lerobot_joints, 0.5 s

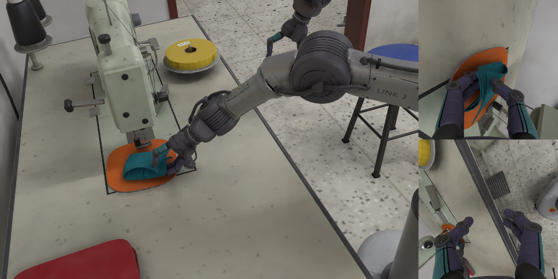R joints 117 18 66 91 -83 -58 -131, 416 -22 112, 39 16 -91, -84 -35 -42, 39, tips 0 -25 96, 8 25 97, -8 25 97. L joints 107 11 4 60 -97 -25 -71, 544 317 26, 64 45 -62, 51 35 79, 4, tips 0 4 96, 8 -12 97, -8 -11 97. Torso joints 213. Camera 109 777 594, 42 -64 -64, -87 -48 -10
{"right_j1.pos": 116.9, "right_j2.pos": 17.9, "right_j3.pos": 65.7, "right_j4.pos": 91.0, "right_j5.pos": -83.1, "right_j6.pos": -58.1, "right_j7.pos": -130.9, "right_grip.pos": 47, "right_thumb_x.pos": 0.0, "right_thumb_y.pos": -25.4, "right_thumb_z.pos": 95.7, "right_index_x.pos": 7.6, "right_index_y.pos": 25.3, "right_index_z.pos": 96.9, "right_middle_x.pos": -7.6, "right_middle_y.pos": 24.9, "right_middle_z.pos": 96.9, "left_j1.pos": 107.4, "left_j2.pos": 10.8, "left_j3.pos": 4.3, "left_j4.pos": 59.6, "left_j5.pos": -97.3, "left_j6.pos": -25.1, "left_j7.pos": -71.5, "left_grip.pos": 5, "left_thumb_x.pos": 0.0, "left_thumb_y.pos": 4.1, "left_thumb_z.pos": 96.1, "left_index_x.pos": 7.6, "left_index_y.pos": -12.3, "left_index_z.pos": 97.1, "left_middle_x.pos": -7.6, "left_middle_y.pos": -10.6, "left_middle_z.pos": 97.0, "t1.pos": 213.0}

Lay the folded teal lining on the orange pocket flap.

{"right_j1.pos": 116.9, "right_j2.pos": 17.9, "right_j3.pos": 65.7, "right_j4.pos": 91.0, "right_j5.pos": -83.1, "right_j6.pos": -58.1, "right_j7.pos": -130.9, "right_grip.pos": 48, "right_thumb_x.pos": 0.0, "right_thumb_y.pos": -25.7, "right_thumb_z.pos": 95.7, "right_index_x.pos": 7.6, "right_index_y.pos": 25.6, "right_index_z.pos": 97.0, "right_middle_x.pos": -7.6, "right_middle_y.pos": 25.1, "right_middle_z.pos": 96.9, "left_j1.pos": 108.3, "left_j2.pos": 13.7, "left_j3.pos": 9.1, "left_j4.pos": 58.1, "left_j5.pos": -87.7, "left_j6.pos": -26.9, "left_j7.pos": -85.5, "left_grip.pos": 26, "left_thumb_x.pos": 0.0, "left_thumb_y.pos": 17.1, "left_thumb_z.pos": 95.8, "left_index_x.pos": 7.6, "left_index_y.pos": -14.8, "left_index_z.pos": 97.1, "left_middle_x.pos": -7.6, "left_middle_y.pos": -15.1, "left_middle_z.pos": 96.9, "t1.pos": 213.0}
